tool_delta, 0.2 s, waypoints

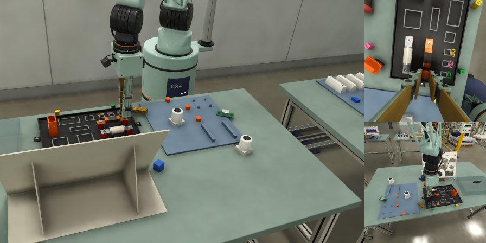R -137 743 1152, 0 100 1, -38 -1 92, 20. Base. Camera 1617, 5 56 83, 100 -10 0

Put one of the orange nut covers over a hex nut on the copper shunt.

R500500512501500500480
